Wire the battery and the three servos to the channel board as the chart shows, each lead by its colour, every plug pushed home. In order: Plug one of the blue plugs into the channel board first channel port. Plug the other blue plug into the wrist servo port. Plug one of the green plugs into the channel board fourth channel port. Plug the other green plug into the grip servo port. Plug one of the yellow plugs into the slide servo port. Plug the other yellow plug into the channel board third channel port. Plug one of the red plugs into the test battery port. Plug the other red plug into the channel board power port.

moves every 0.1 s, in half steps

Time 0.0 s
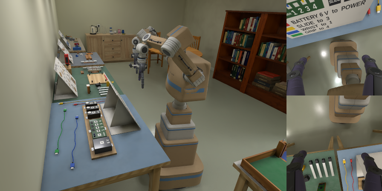C526 R488623636500600500515500401126t500426646i500574647e518553681 L499623558500600500485500599126t500575646i500426647e542553524

R502498500 L502498500
R502496500 L502496500
R504490501e499494496 L504490501e497494504
R504482501e500486498 L504482501e500486502
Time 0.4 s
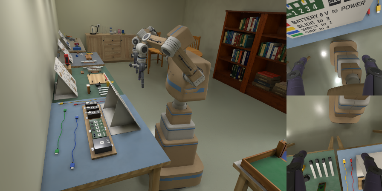C526 R488622636500600500515500401126t500426646i500574647e518552681 L499622558500600500485500599126t500575646i500426647e543552524

R504474501e500478498 L504474501e500478502
R502468500e499472496 L504468501e499472504
R502460500e499464496 L502460500e499464504
R502452500e501456494 L502452500e499456506
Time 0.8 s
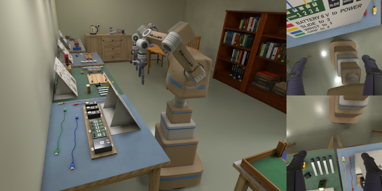C526 R488615636500600500515500401126t500426646i500574647e518546681 L499615558500600500485500599126t500575646i500426647e543546524

R504448501e503454494 L502448500e501454506
R504444501e506452491 L504444499e503452509
R504442501e506450491 L504442501e502452511
R502446500e503454492 L504446501e501454508
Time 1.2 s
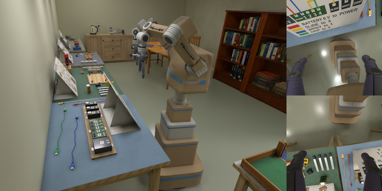C526 R489604636500600500515500401126t500426646i500574647e520536680 L500603558500600500485500599126t500575646i500426647e544536525

R502454500e501458494 L502454500e499458506
R502456500e499460496 L502456500e499460504
R504454501e501458496 L502454500e499458504
R504456501e499458496 L502456500e497458504
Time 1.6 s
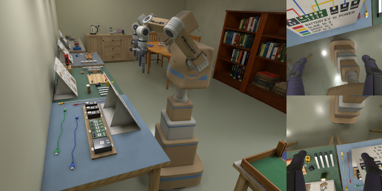C526 R488595636500600500515500401126t500426646i500574647e520527679 L499595558500600500485500599126t500575646i500426647e544527526

R504454501e499458496 L504454501e497458504
R502454500e499458494 L504454501e499458504
R502452500e501456494 L502452500e499458504
R504456501e499458496 L502456500e497460504
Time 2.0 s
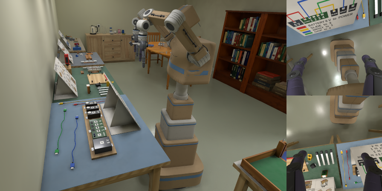C526 R488586636500600500515500401126t500426646i500574647e520518679 L499585558500600500485500599126t500575646i500426647e545517526

R504454499e499458496 L504454501e497458504
R502454500e499458496 L504454501e497458504
R502450500e501456494 L504450501e499456504
R504454501e499458496 L502454500e497458504
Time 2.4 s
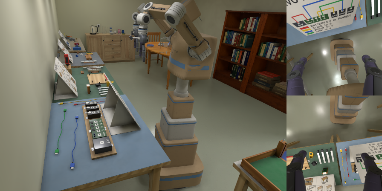C526 R488577636500600500515500401126t500426646i500574647e521508679 L499576558500600500485500599126t500575646i500426647e545508526

R504454501e499458496 L502452500e499456506
R504454501e499458496 L502454500e497456504
R502452500e499456496 L504452501e497456504
R502450500e499456494 L504452499e498456502
